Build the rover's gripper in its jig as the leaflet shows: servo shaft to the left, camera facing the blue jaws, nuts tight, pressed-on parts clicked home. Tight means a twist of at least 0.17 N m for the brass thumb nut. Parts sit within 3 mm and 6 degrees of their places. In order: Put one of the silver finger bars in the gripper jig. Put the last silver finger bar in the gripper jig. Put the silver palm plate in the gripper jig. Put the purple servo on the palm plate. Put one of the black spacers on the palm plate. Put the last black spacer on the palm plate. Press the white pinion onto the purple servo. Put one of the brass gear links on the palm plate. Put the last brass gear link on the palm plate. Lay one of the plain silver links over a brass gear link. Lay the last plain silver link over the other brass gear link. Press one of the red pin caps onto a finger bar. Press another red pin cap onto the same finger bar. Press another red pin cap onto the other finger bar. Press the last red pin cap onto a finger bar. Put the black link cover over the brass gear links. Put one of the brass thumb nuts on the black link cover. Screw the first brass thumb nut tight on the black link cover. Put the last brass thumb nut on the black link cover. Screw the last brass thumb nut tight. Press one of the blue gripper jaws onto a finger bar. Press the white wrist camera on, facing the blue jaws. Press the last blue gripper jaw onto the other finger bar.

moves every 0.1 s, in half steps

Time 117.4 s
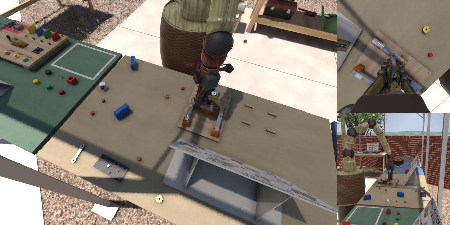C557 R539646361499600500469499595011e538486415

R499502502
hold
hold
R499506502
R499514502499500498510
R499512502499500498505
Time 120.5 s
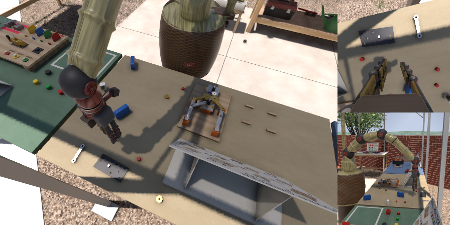C557 R451647320501600501414501552040e491516395

R375508448497472503500
R383510452497474503500
R394510455499476502500
R413510462499480502500
R432512470497484503500
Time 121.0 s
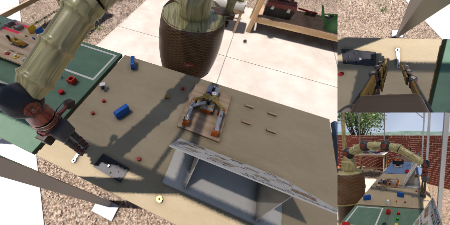C557 R420651307501600501405501530040e476542389

R459510483497490503500
R484502495
hold
hold
hold
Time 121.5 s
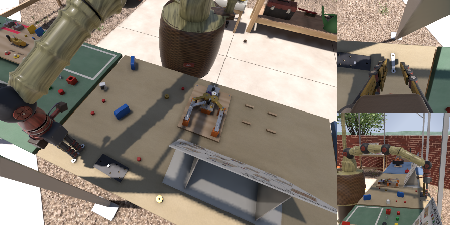C557 R416652305500600500404500527040e473550388

hold
R505498503
R507496504
R509496503
hold
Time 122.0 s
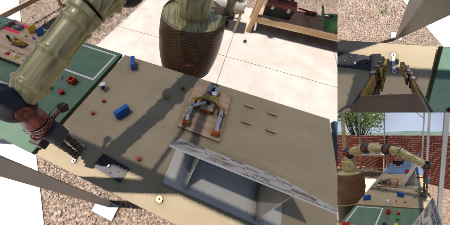C557 R416652305500600500404500528040e474550388

hold
hold
R504522511500500500486
R506546519
R508556519
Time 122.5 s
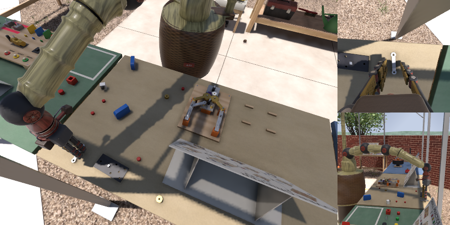C557 R417657306500600500404500528040e473551388

R504538507
R503518503
hold
R504498505500500500490
R504496505500502500474
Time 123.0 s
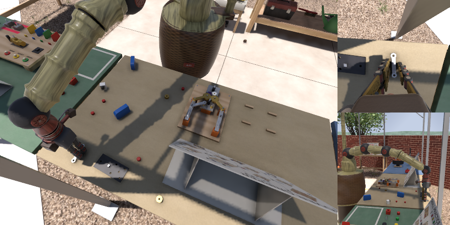C557 R417663307500600500404500528020e473555388

R503496503
hold
hold
hold
hold
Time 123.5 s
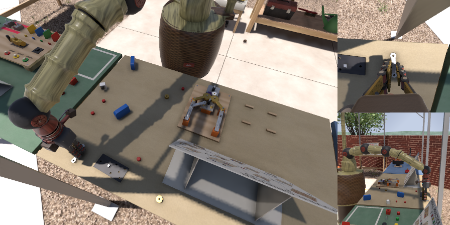C557 R417663307500600500404500528011e473555388

hold
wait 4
R503492503
hold
hold
hold
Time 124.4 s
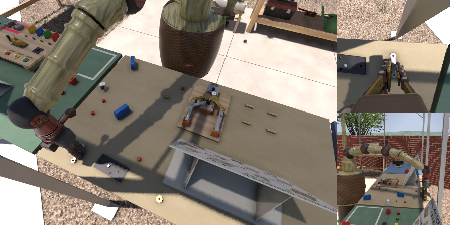C557 R417663307500600500404500528011e473554388

R502468506
R504442505
R512434507498498501500
R531454513500494500500
R559470522502490499500
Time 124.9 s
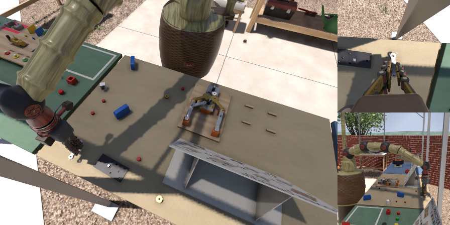C557 R418654308500600499404500527011e475543389

R588472528502484499500
R616476538500480500500
R628474542500478500500
R633474545502476499500
R633478545502476499500
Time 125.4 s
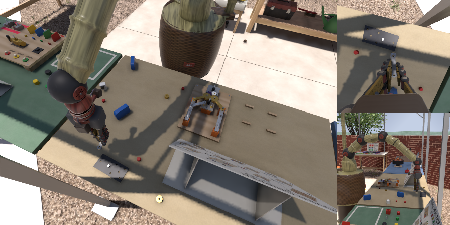C557 R443648316499600499401499512011e490518394

R632480543501476498500
R632480543501478498500
R632478543503478497500
R635480545503478497500
R634482543501478498500
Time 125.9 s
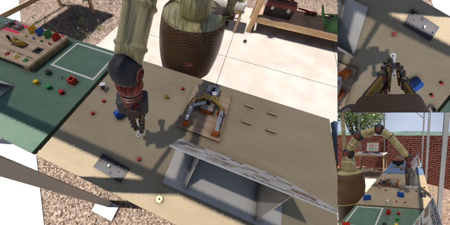C557 R480644328499600500401499490011e507501400

R632484543502480499500
R633484545502482499500
R633486545501482498500
R633488545501480498500
R632488543501480498500
